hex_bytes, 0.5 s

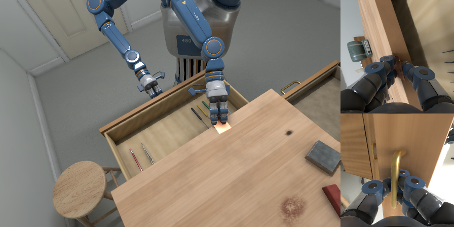R -125 660 480, 50 34 -80, 18 -94 -29, 0, tips 0 -8 114, 16 0 116, -16 0 116. L 95 552 315, 3 53 -85, -2 85 53, 2, tips 0 15 117, 15 -10 120, -15 -10 120. Camera 705, -9 85 52, 99 11 0

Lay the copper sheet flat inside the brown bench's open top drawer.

800800800800800800FFF80080E7F27F381080280080080087E7A06CE800800800FFF8007A37A47FF86F79E7FF87079F
